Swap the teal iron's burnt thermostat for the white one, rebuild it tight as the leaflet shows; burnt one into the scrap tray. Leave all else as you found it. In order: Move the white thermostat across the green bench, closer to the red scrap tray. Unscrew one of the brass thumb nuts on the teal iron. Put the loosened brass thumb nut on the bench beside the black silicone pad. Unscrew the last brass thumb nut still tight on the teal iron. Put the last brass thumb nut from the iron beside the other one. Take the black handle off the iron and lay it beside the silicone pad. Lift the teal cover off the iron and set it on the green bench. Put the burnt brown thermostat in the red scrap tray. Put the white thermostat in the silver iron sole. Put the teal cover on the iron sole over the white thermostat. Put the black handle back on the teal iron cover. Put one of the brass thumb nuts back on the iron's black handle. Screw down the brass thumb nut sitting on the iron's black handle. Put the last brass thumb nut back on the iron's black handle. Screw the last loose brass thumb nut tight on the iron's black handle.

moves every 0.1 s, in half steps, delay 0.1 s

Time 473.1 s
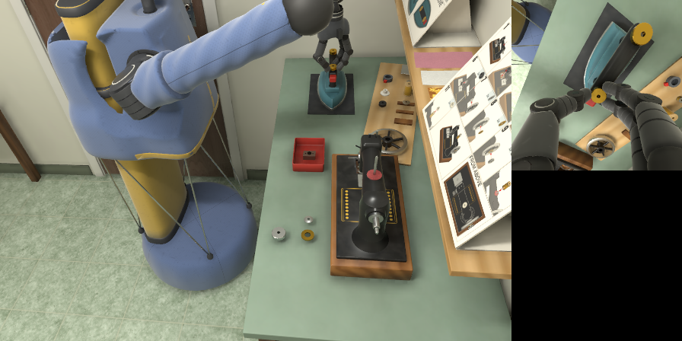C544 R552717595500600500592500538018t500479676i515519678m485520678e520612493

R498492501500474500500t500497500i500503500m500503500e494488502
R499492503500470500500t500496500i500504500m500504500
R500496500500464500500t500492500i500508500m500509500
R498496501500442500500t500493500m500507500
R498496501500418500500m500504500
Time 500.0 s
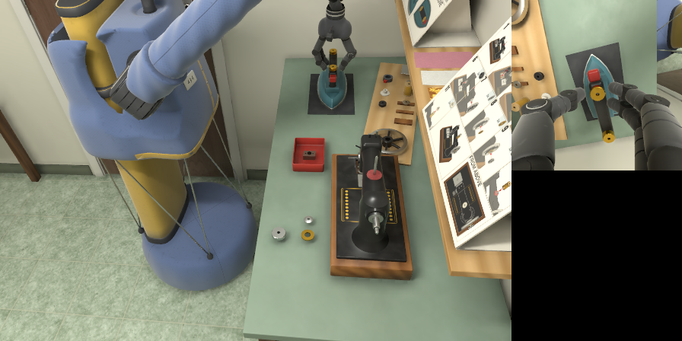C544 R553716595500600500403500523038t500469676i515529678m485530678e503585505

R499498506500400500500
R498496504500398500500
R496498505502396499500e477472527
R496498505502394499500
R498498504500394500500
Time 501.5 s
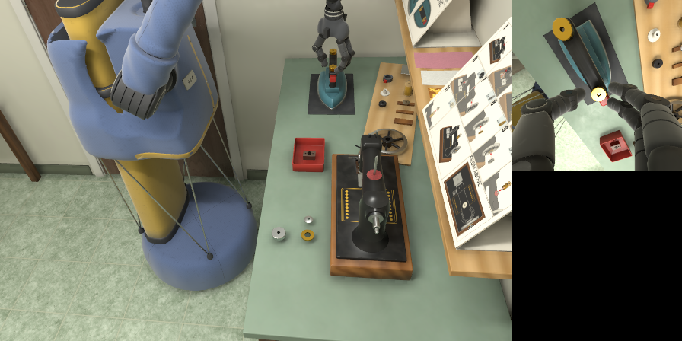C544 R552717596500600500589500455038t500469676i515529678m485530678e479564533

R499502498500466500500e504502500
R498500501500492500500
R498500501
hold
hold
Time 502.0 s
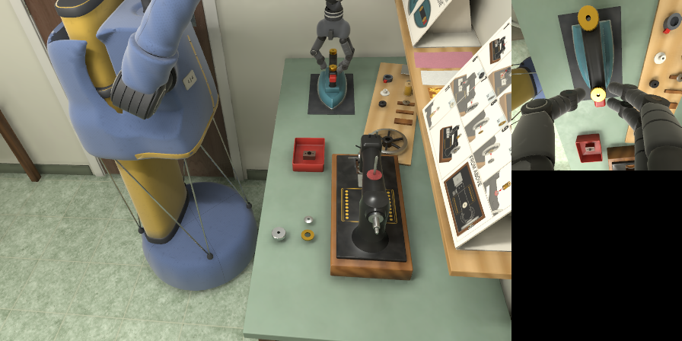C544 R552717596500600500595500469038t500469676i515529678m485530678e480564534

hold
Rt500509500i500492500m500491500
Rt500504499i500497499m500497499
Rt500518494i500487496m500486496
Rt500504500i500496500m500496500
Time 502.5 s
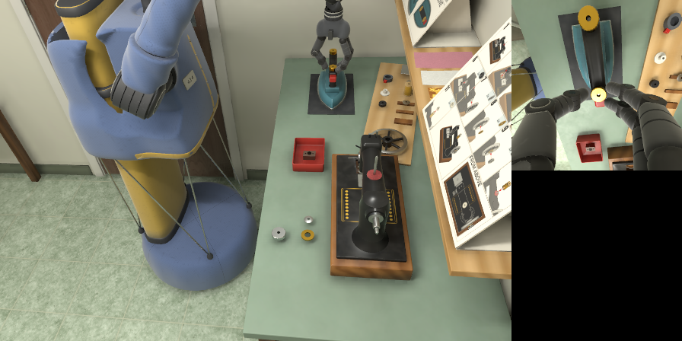C544 R552717596500600500595500469023t500477675i515523676m485523677e480564534

Ri500499502
Rt500505499i500497500m500497500
Rt500522490i500484494m500484494
Rt500535480i500473487m500474487
R499498503500526500500t500531482i500476489m500477489e530518462
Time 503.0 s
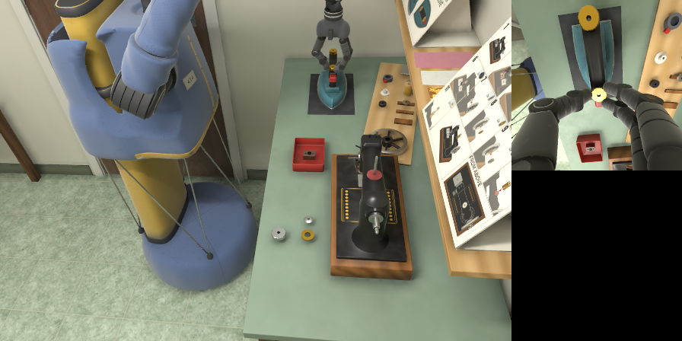C544 R552718596500600500595500469015t500482674i515519676m485518676e480564534

R500496504500566500500t500531483i500475489m500476490
R502496503502594499500t500530484
R502496503500602500500t500531484
R502496503500604500500
R502496503500604500500t500530485m500478491
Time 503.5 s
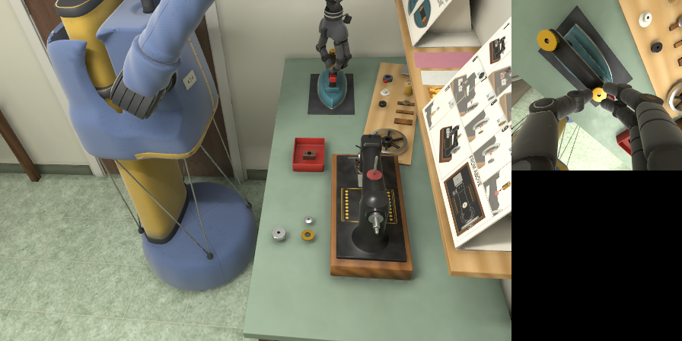C544 R552718596500600500545500411014t500482674i515519676m485517676e490571520

R501496502500602500500t500529485i500476490m500479491
R501498502500600500500e531530471
R500498500500602500500t500528486i500477491m500481492
R500498500498602501500t500527486i500478491
R500498500498602501500t500527487
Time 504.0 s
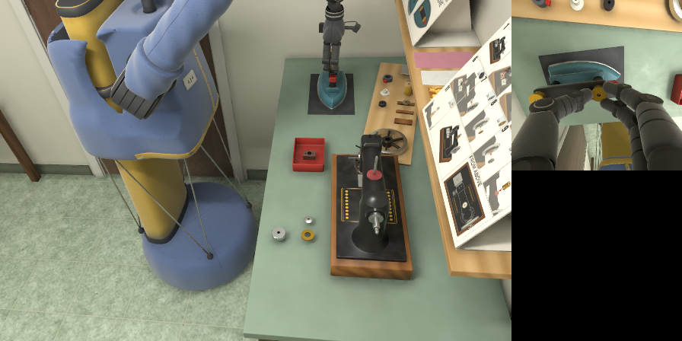C544 R553718596500600500453500412014t500482674i515519677m485517676e498579511

R499498498499600498500m500482493e527530476
R497498499499602498500t500526487i500479491
R496498498498602501500e527532478
R496498498501600502500t500525488i500480492m500484494
R494498499500600500500e525532477
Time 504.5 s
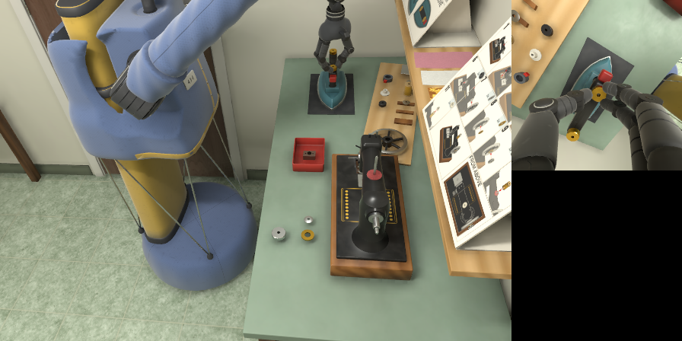C544 R553717595500600500401500487014t500481675i515519677m485517676e505587504

R494498499498602501500i500481492
R493498500498602501500t500524489e524534482
R493498500500602500500i500482493m500485494
R493498500500596500500e521532484
R494498502498590501500e515520493
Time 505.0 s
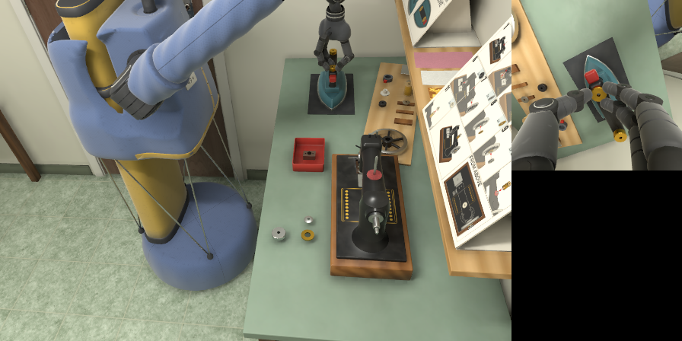C544 R553717595500600501431500572014t500481675i515519677m485517677e511596498

R492498503498588501500e510512496
R492498503500590500500t500523489m500486494e512518492
R493498504500594500500i500483493e517526489
R493498504501596502500t500522490e519532488
R493498504501596502500e520532490
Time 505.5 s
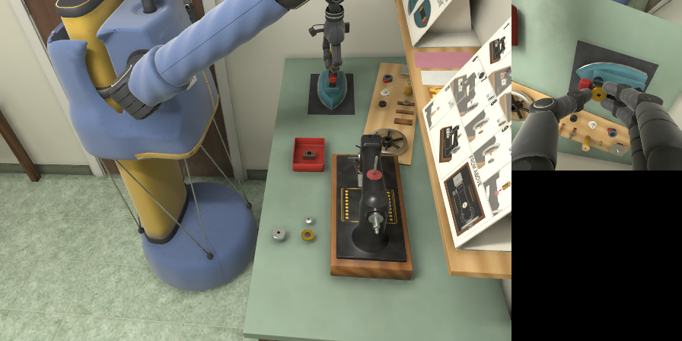C544 R552717594500600500510500600015t500481675i515519677m485517677e514601496

R494498506500596500500t500523489e520532490
R495498508500596500500e520530494
R495498508500598500500e518530495
R496498509500598500500e518530495
R499498506500580500500m500481493e514526496
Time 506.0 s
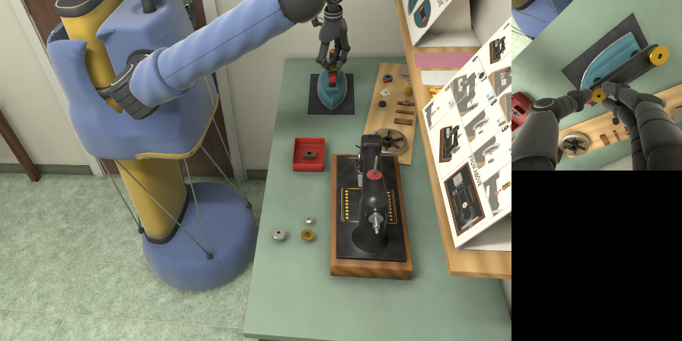C544 R551717595500600500584500554014t500482675i515516676m485521677e518608494

R500498504500542500500t500523489i500486494m500479492
hold
R501498502500502500500
hold
Rt500513495i500493497m500488496
Rt500501500i500499500m500499500e494488502
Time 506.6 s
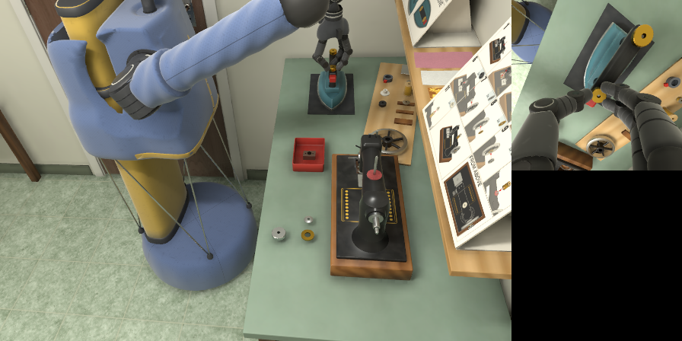C544 R551717595500600500592500538015t500481675i515516676m485521677e519609494

Rt500499500i500501500m500501500
Rt500498500i500503500m500503500
R500498500t500497500i500504500m500503500
Rt500493500i500509500m500507500
Rt500482500i500520500m500515500
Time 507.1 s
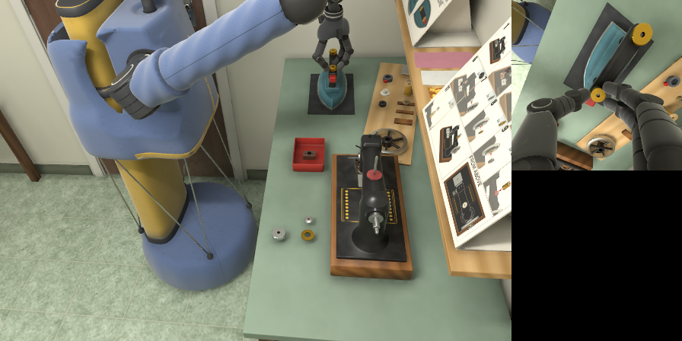C544 R552717595500600500593500537025t500476675i515521677m485525678e518608494

Rt500477501i500526501m500520501
Rt500483501i500519501m500516500
Ri500509501m500509500
hold
hold
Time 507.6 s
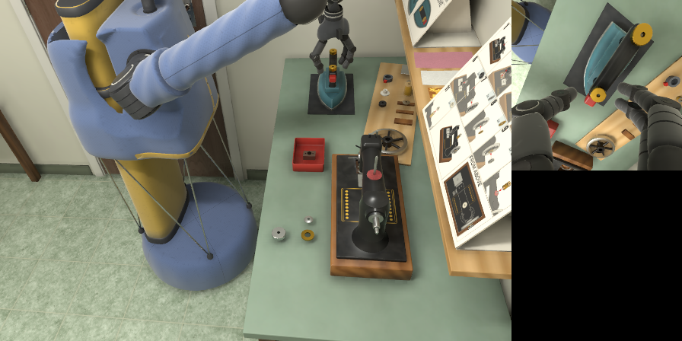C544 R552717595500600500593500538069t500454677i515545678m485545678e518607494

Rt500499500e497494502
R498496504e492484505
Re490484504
R497496502
R498490501
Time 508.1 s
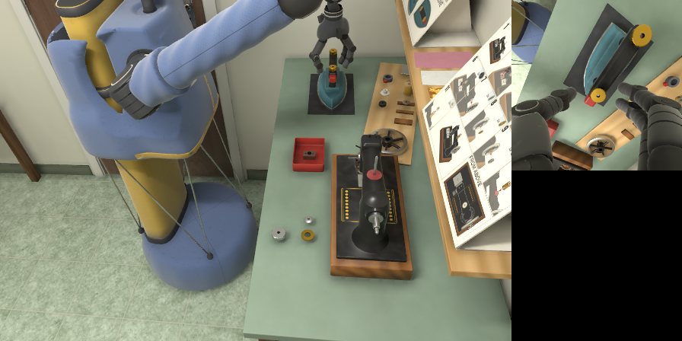C544 R551717596500600500593500538070t500453677i515545678m485545678e516604495

R499476503
R499460503
R498444501e477466501
R498438501e460444509
R497440502e455440512
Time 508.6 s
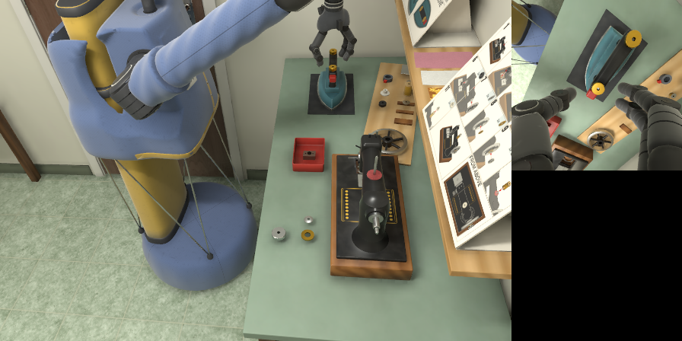C544 R552706595500600500593500538070t500453677i515545678m485545678e510596495

R497450502e469460508
R498464501e485480502
R501478502e496492500
Re498498501
hold
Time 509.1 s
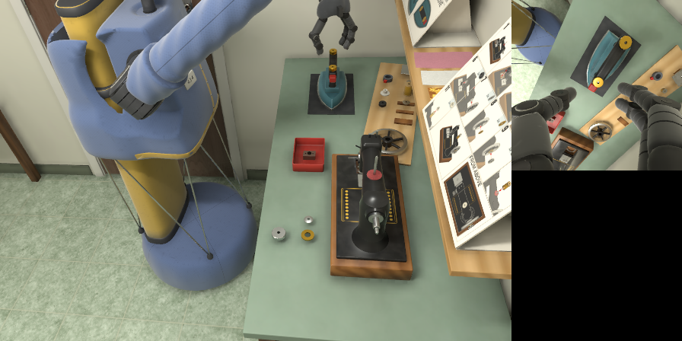C544 R552698595500600500593500538070t500453677i515545678m485545678e505589497

R497498502
hold
hold
hold
hold
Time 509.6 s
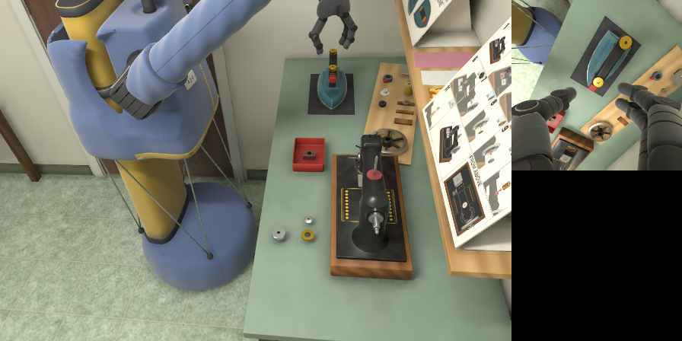C544 R551698595500600500593500538070t500453677i515545678m485545678e505589497

hold
hold
hold
hold
hold
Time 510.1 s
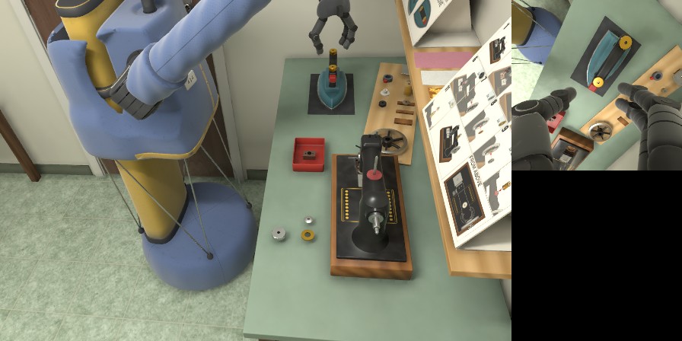C544 R551698595500600500593500538070t500453677i515545678m485545678e505589497

done
